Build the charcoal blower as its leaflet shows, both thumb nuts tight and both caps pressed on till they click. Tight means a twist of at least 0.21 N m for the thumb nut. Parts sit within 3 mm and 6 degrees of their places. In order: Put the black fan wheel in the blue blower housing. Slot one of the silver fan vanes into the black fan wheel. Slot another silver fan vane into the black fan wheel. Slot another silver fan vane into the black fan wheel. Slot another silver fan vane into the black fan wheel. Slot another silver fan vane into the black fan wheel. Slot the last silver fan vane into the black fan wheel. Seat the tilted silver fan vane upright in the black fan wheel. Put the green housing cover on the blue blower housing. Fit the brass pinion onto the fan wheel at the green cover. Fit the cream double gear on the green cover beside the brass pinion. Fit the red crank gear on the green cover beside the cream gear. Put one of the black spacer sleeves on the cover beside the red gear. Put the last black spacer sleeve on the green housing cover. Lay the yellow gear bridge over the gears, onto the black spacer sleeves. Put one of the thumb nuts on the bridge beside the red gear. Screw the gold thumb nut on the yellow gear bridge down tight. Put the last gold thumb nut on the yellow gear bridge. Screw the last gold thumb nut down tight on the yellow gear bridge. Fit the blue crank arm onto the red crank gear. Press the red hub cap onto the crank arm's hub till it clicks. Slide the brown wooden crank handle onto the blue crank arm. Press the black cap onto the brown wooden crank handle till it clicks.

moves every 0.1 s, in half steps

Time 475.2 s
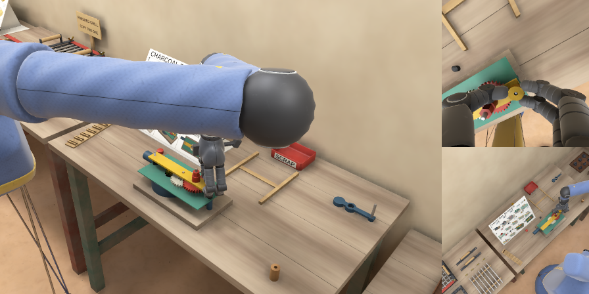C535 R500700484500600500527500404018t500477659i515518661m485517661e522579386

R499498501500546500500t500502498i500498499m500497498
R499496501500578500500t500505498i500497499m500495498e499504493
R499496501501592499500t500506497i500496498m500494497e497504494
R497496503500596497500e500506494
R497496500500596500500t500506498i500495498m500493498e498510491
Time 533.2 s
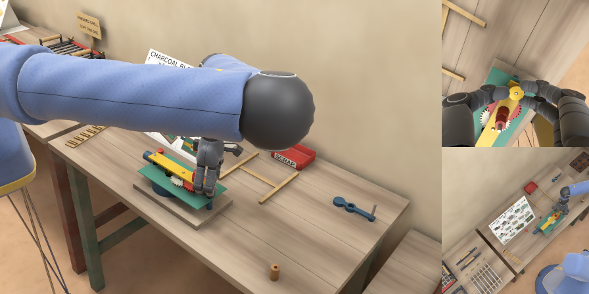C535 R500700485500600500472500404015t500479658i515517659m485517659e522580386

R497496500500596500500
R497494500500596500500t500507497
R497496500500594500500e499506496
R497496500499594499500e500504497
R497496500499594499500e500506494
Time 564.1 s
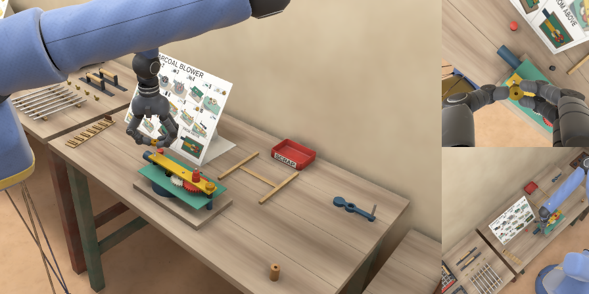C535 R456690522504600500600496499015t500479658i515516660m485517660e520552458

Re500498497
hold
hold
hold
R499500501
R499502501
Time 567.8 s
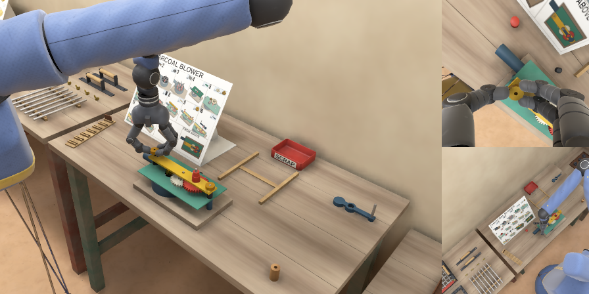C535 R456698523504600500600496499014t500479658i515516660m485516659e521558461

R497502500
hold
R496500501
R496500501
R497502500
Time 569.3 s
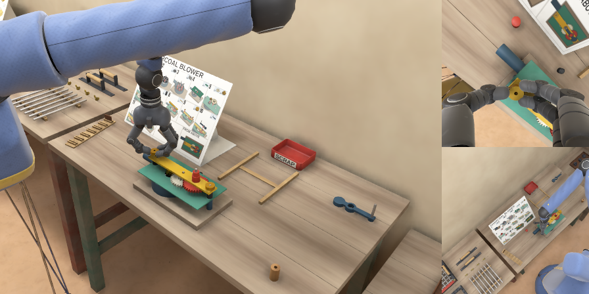C535 R456699523501600500600499499014t500479659i515516660m485516660e522560457

hold
R497498503
hold
hold
R497498500500514500500m500493497
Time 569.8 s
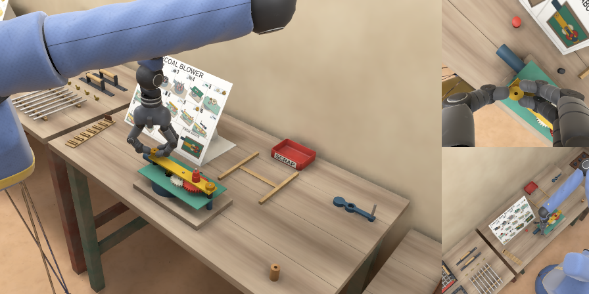C535 R456699523500600500600500499014t500479659i515516660m485516659e522560457

R496498501500540500500
R496498501499560499500
R497500500499566499500
R496500501500568500500
R497498503500568500500
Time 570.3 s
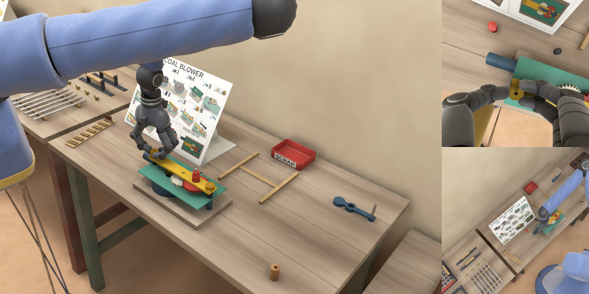C535 R455699523500600500587500451014t500479659i515516660m485516660e523563457

R499498501500568500500
R496498501500566500500
R496498501500568500500
R496498501500568500500
R496500501501566499500
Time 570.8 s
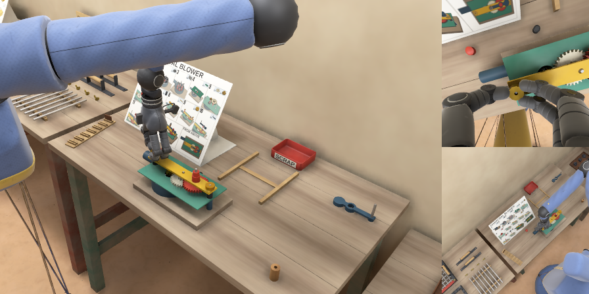C535 R456699523499600500543500410014t500479659i515516660m485516660e524567455

R496500501500566497500
R496498501499566499500
R497498503500566500500
R496498501500566500500
R496498501500568500500
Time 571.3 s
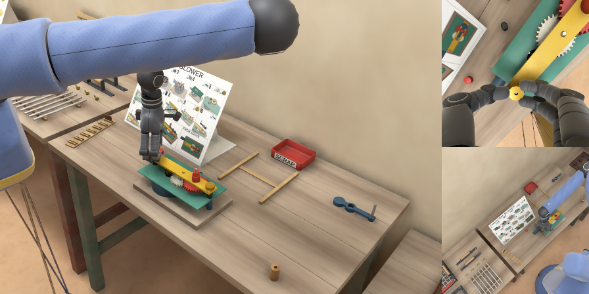C535 R456699523500600500483500401014t500479659i515516660m485516660e525570454

R497500503500568500500
R496498501500566500500
R496498501500566500500
R496498501500566500500
R496498501500568500500
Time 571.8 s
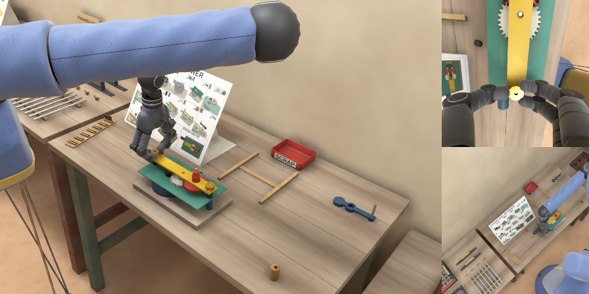C535 R456700523500600500430500429014t500479659i515516660m485516660e525573452

R496500501499568499500
R496498501499568499500
R496498501500566500500
R496498501500566500500
R496498501500566500500
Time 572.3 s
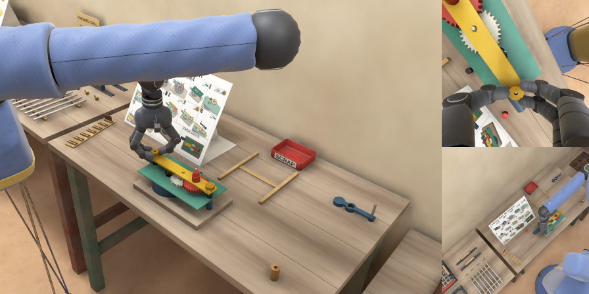C535 R456700523500600500401500483014t500479659i515515659m485516659e526577451

R496498501499566499500
R496498501499568499500t500508496m500494498
R497500503500566500500
R497498503501566499500
R496498501500568500500
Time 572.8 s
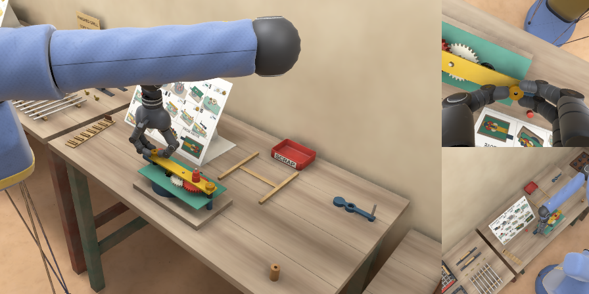C535 R456700522500600500409500542014t500479659i515515659m485516660e526580450

R496498501500568500500
R496498501500566500500
R496500501499566499500
R496498501499568499500
R496498501500568500500
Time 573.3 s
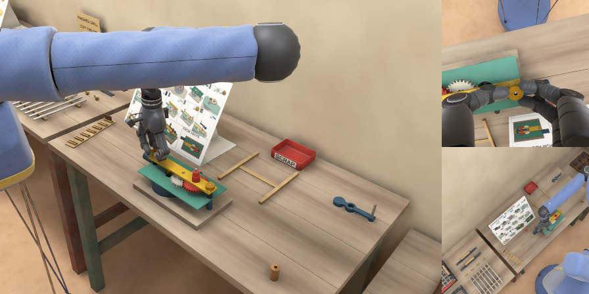C535 R456700522500600500451500587014t500478659i515515659m485515660e526583450

R496498501500566500500
R497498500500566500500
R496500501500566500500
R496498501500566500500
R496498501500562500500
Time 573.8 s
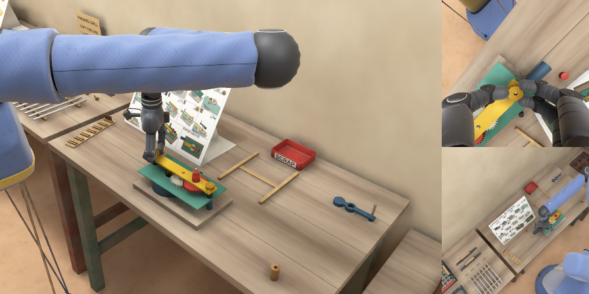C535 R456700522500600500510500600014t500478659i515515659m485515660e527586448

R496498501500540500500
hold
R496500501
hold
hold
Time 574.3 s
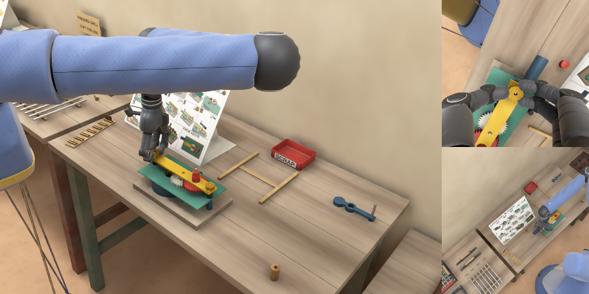C535 R456700522500600500527500596014t500478659i515515659m485515660e527586448

R497500500t500507496i500496498m500496498e501492501
R497502500t500502499i500499500m500499500e501484504
Rt500499500i500501500m500501500
R497502500500494500500t500498500i500502500m500502500e499492499
R497502500500462500500t500497500i500504500m500503500e497480503
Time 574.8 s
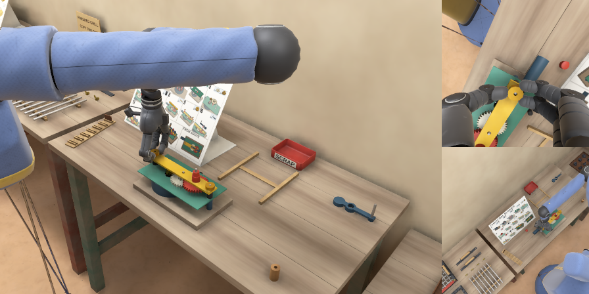C535 R456700522500600500523500597018t500476658i515516659m485517660e527583449

R497500500500430500500t500496500i500505500m500505500e497480503
R497500500500412500500t500491500i500512500m500512500e499492496
R500496500500406500500t500493500i500510500e499492496
R499500499499404499500t500497500m500507500e502498496
R499494501500402500500t500501501i500502501m500502501e500494494
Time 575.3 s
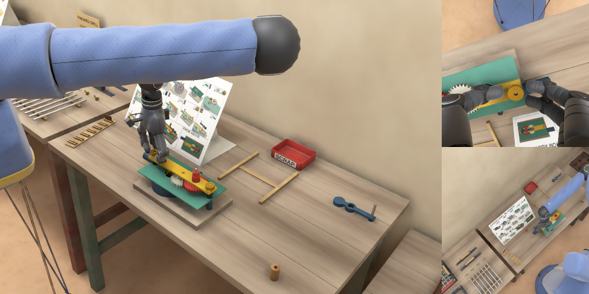C535 R456700522500600500444500583037t500469658i515528659m485528660e526579451

R496498501500402500500e500496494
R497498500500404500500e499494496
R499496501500402500500e499492499
R499496501500402500500e499494499
R497498503500404500500e500494497
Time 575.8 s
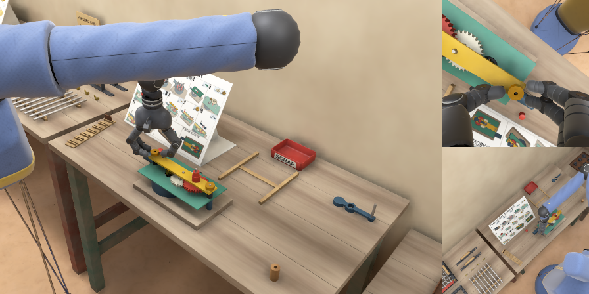C535 R456700523500600500402500518035t500470659i515528660m485528660e526577451

R496500501500404500500e500496497
R497496500500402500500e499494499
R497496500501402499500e499494496
R497500500501402499500e499496496
R497498500500404500500e499494496
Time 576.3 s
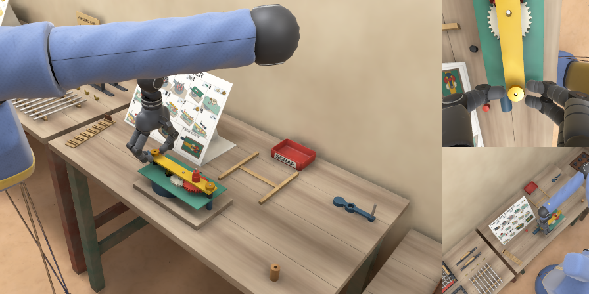C535 R456701523500600500424500434035t500470659i515528660m485528660e525575452

R497496503500404500500e499492499
R496498501500404500500e499494499
R496496501500402500500e500494497
R496498498500404500500e499496499
R496498498500404500500e500494497
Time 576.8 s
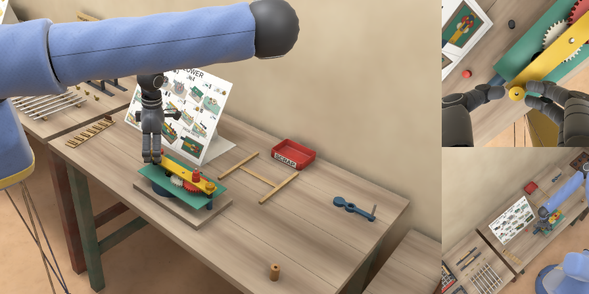C535 R456700523500600500512500401035t500470659i515528660m485528660e525572454

R496500498500402500500e499496499
R497496500500402500500e499494496
R497496500500402500500e499494496
R499496501500404500500e499494496
R496498501500404500500e500494497
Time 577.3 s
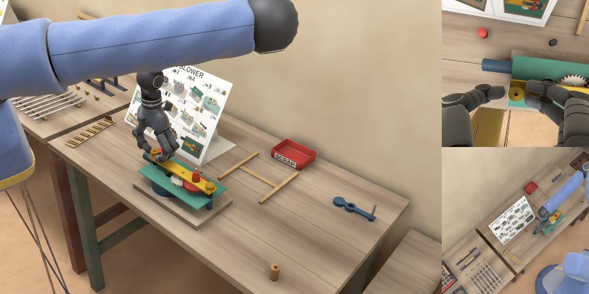C535 R456700523500600500585500447035t500470659i515528660m485528660e524569455

R496498498500402500500e500494497
R496498498500402500500e502492496
R497498500500404500500e500494494
R497498500500408500500e500494494
R499496499500438500500
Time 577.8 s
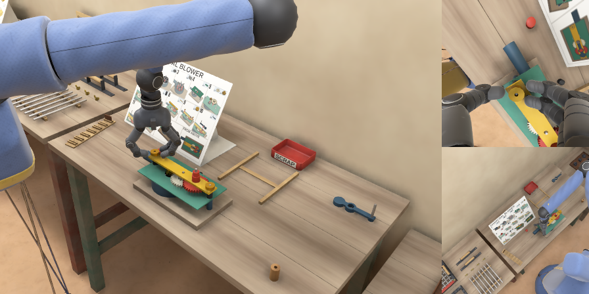C535 R455700522500600500596500529035t500470659i515528660m485528660e524567456

R497496500500476500500
hold
hold
Rt500504500i500496500m500496500
Rt500506500i500495500m500495500
Ri500495500m500495500
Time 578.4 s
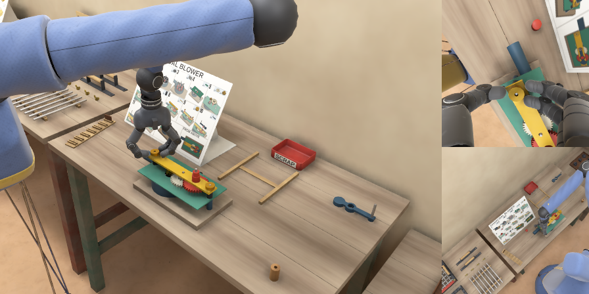C535 R455700522500600500594500533029t500474659i515525660m485525660e524567456

Ri500495500m500495500
Rt500502500i500495500m500495500
Rt500502500i500495500m500495500
Rt500503500i500495500m500495500
Rt500499500i500498500m500498500
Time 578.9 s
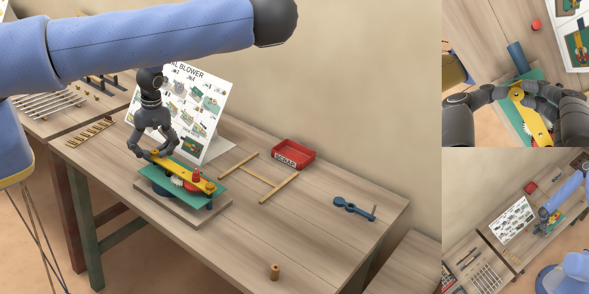C535 R456700522500600500594500533019t500477659i515518661m485519661e524566456

Rt500501499i500499499m500498499
Rt500504497i500497498m500497498
R497498500500504500500t500507496i500495497m500495497
R497498500500532500500t500506497
R497498500500568500500t500506498i500494498m500494498
R497496500500588500500m500494498e502510490
R497496500500590500500t500506497e500506494
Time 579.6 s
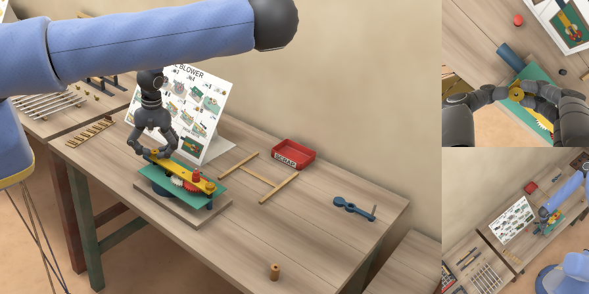C535 R456700523500600500600500493016t500478658i515517660m485517660e524568455

R496498501501590499500t500507497
R496498501501592499500
R497496500500590500500
R499498501500590500500e502508493
R499498501500592500500e500506494
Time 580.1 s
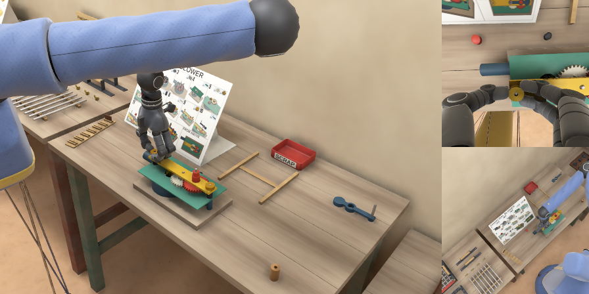C535 R456700523500600500562500422016t500479658i515517660m485517660e525571454

R497496500500590500500e502510490
R497498500500590500500e502514490
R497498500500590500500e502512490
R497496500500592500500e502512490
R496496501500592500500e503512492
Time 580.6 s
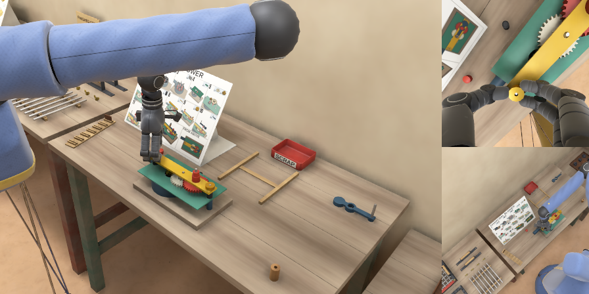C535 R456700523500600500484500401016t500479658i515517660m485517660e525573453

R496498501499592499500e503512494
R497498500499590499500e503512492
R497496500501590499500e502512490
R497496500501590499500i500495498m500495498e503510489
R497496500500590500500t500506497e502510490
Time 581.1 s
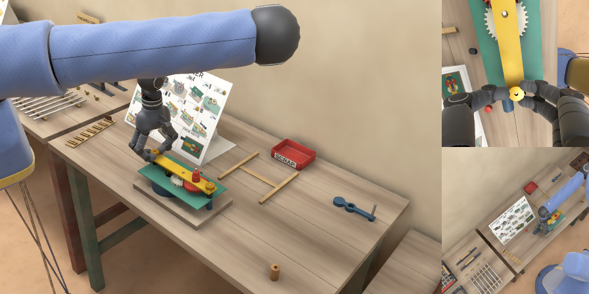C535 R456700523500600500416500445012t500481658i515515659m485515659e526575452

R497496500500590500500e502510490
R497496500500590500500e502510490
R497496500500592500500m500495498e499492496
R497496500500590500500e496470504
R496496498500592500500e496478504
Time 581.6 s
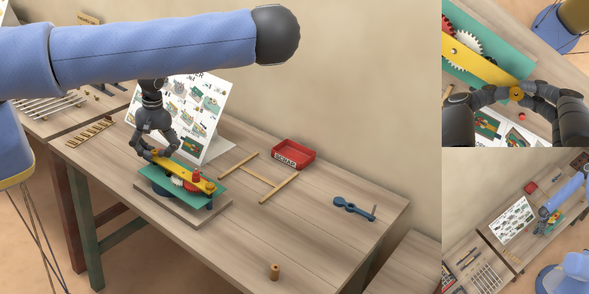C535 R456701523500600500403500525011t500481658i515514659m485515659e525573452

R494496500500590500500e500498494
R496496498500590500500e502512490
R496496498500592500500e502514490
R496496501500590500500e502512493
R496496501500590500500e502512490
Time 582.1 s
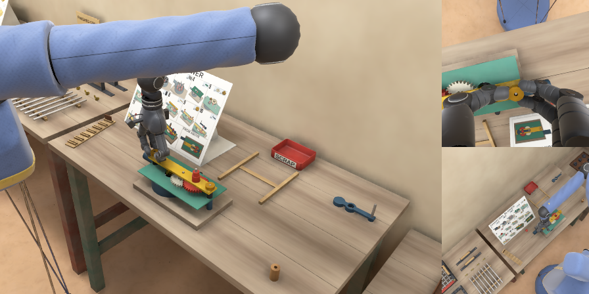C535 R456701522500600500453500588011t500480658i515514659m485514660e525574452

R496496501500592500500e502512490
R496496501500592500500e502512490
R496496501500586500500e502510493
R496496501499558499500
R496496501499524499500
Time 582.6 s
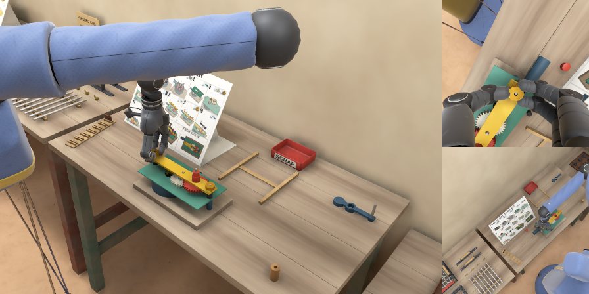C535 R456700522500600500525500597011t500480658i515514659m485514660e526576452

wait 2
Ri500497499m500496499
Rt500502499i500499500m500499500
Rt500499500i500501500m500501500
Rt500498500i500502500m500502500
Rt500497500i500503500m500503500
Rt500496500i500504500m500504500
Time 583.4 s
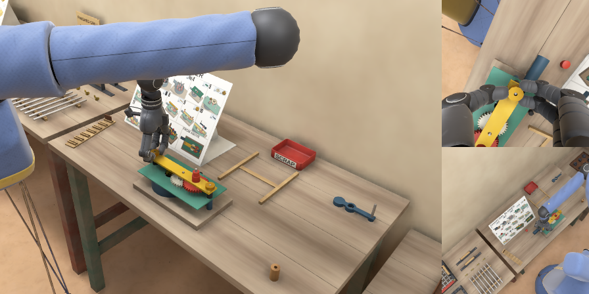C535 R456700522500600500527500596017t500477658i515517660m485517660e526576452

Rt500489501i500512500m500513500
Rt500492500
Rt500496500m500508500
hold
hold
hold
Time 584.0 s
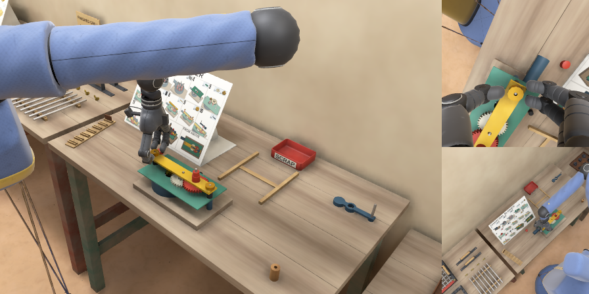C535 R456700522500600500527500596036t500470659i515528660m485528660e526576452

R497498500500496500500
R497498500500464500500
R497498500500428500500
R499498501500406500500e500492494
R499498501500404500500e500488494
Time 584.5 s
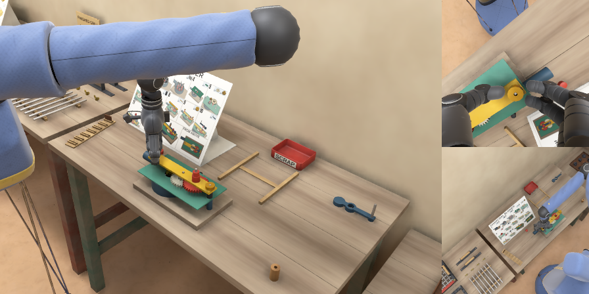C535 R456700523500600500475500597036t500470659i515528660m485528660e526575452

R497496500500402500500e500490494
R497496500500402500500e500492494
R499498501500404500500e500494494
R499498501500404500500e500494494
R499496501500402500500e500492497
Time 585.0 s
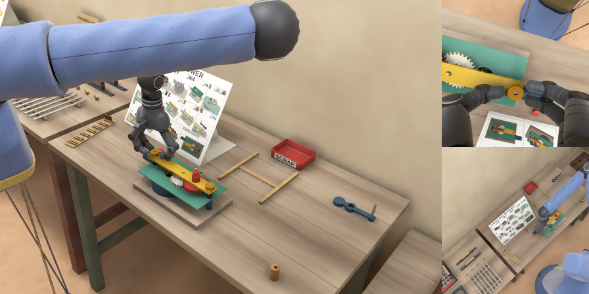C535 R456700523500600500409500542036t500470659i515528660m485528660e525572453

R497498500500402500500e500494497
R497498500500402500500e499494499
R497498500500404500500e499494496
R497496503500404500500e499494499
R496498501500404500500e499494499
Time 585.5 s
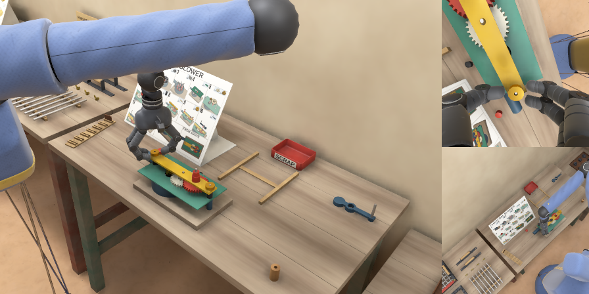C535 R456700523500600500411500455036t500470659i515528660m485528660e525570454

R496496501501404499500e499492499
R497498500501402499500e500494497
R497496500500404500500e499494499
R496498501500404500500e499494499
R496500501500404500500e499494499
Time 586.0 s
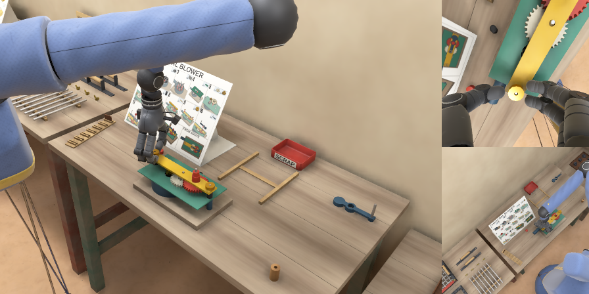C535 R456700523500600500478500402036t500470659i515528660m485528660e524567455

R497496500500402500500e499492499
R497496500500404500500e499494499
R497498500500402500500e499494499
R497498500500404500500e499494499
R496498498500404500500e500492497
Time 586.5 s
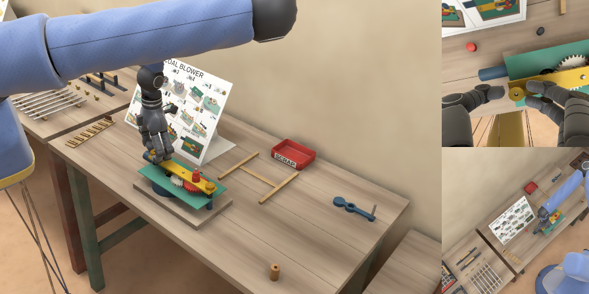C535 R456700523500600500562500422036t500470659i515528660m485528660e523564457

R496498498500404500500e500492497
R496498498500402500500e499494496
R497496500500404500500e499494496
R497496500500404500500e499492496
R497496500500404500500e499490499
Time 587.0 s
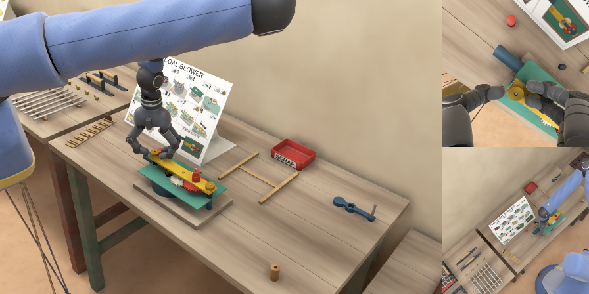C535 R456700522500600500600500499036t500470659i515528660m485528660e522561458

R496498498500408500500e499494499
R497498500500442500500
hold
hold
hold
Rt500506500i500495500m500495500
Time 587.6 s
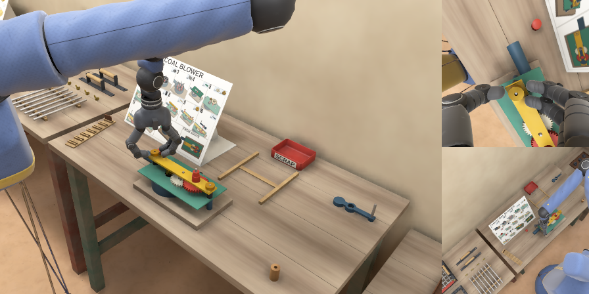C535 R456700522500600500594500533036t500470659i515528660m485528660e522560458

hold
Rt500506500m500495500
Ri500495500m500495500
Rt500502500i500495500m500495500
Rt500497500i500495500m500495500
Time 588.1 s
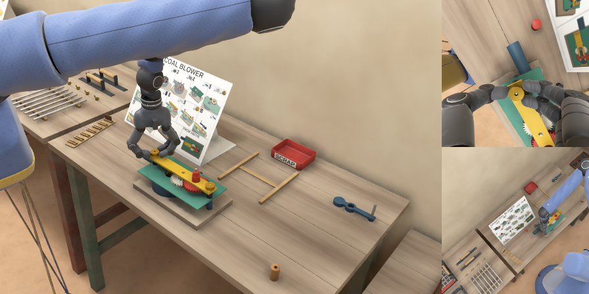C535 R455700522500600500594500533022t500477659i515521660m485521660e522560458

Ri500495500m500495500
Ri500501500m500495500
R496498501500518500500t500503499i500499499m500499499
R496498501500554500500t500506498i500498498m500498498
R496498501500582500500t500508497i500495498m500496497e503510492
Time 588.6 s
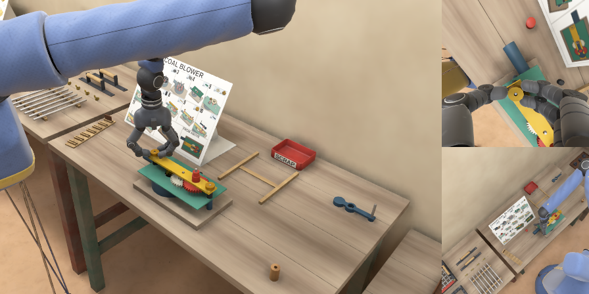C535 R456700523500600500597500523021t500475658i515519660m485518661e522561458

R496498501501590499500e503510492
R496496501501590499500t500506498i500495499m500494498e503512492
R497498500500592500500m500494498e505514490
R499498501500592500500e505512490
R499498501500590500500e503514489
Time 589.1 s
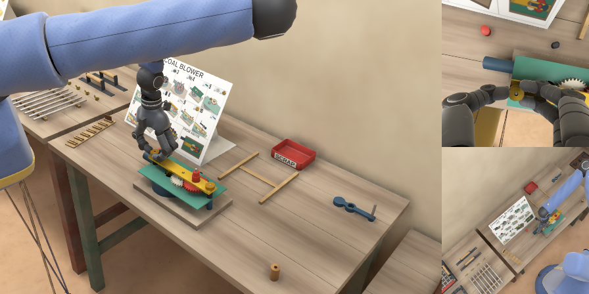C535 R456700523500600500578500438015t500479658i515516659m485517660e523563457

R497498500500590500500e503514489
R497498500500590500500e503514492
R497498500500590500500e503514492
R497498500500592500500e503514489
R497498500500592500500e502514490
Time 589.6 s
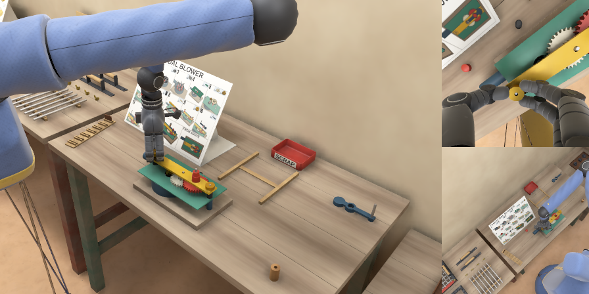C535 R456700523500600500507500400015t500479658i515516659m485517660e524566456

R497498500500592500500
R497498500499590499500
R497498500499590499500e503512494
R496498501500590500500e503510492
R497496500500590500500e503510489
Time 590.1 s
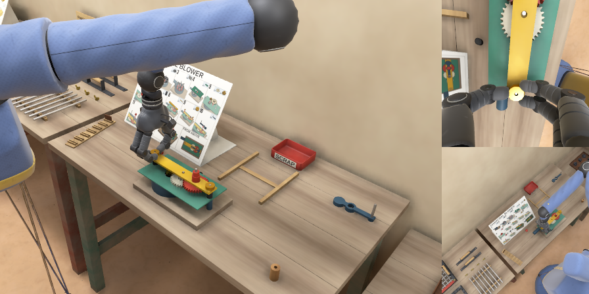C535 R456700523500600500437500422015t500479658i515516659m485517660e524569454

R497498500500592500500e503512489
R497498500500590500500e502512490
R497496500500590500500e502512490
R496498501500590500500e503514492
R496498501500590500500e503514492
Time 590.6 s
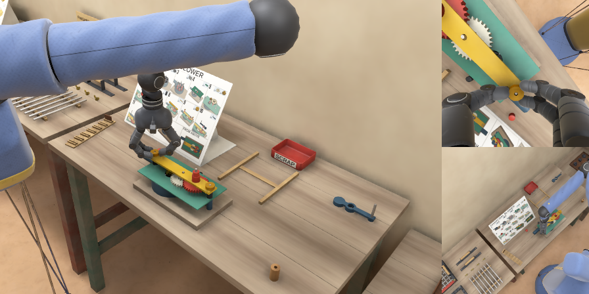C535 R456700523500600500400500502015t500479658i515516659m485516660e525571453

R497498500500592497500e505512490
R497498500499592499500e503512492
R496496501500590500500e502512490
R496498501500592500500e503510489
R497498500500592500500e502512490
